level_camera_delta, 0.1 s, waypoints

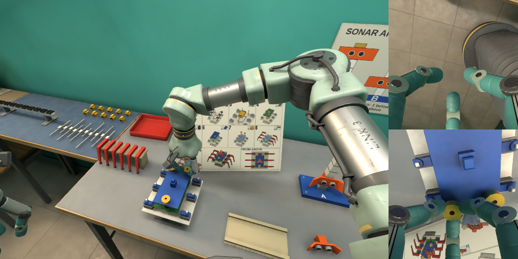R -22 479 408, 3 100 3, -55 -1 84, 18, tips 0 -19 146, 15 8 146, -14 8 146. L -354 377 157, 1 100 0, 88 -1 47, 30, tips 0 24 147, 20 -12 146, -20 -11 146. Base. Head -13 38. Camera 602, 0 62 79, 100 0 0

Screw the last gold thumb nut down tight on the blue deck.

R500499500499500500486t500511495i491492495m510493495 L499501500500500500501t500501500i501499500m500500500 B500500500 E495500
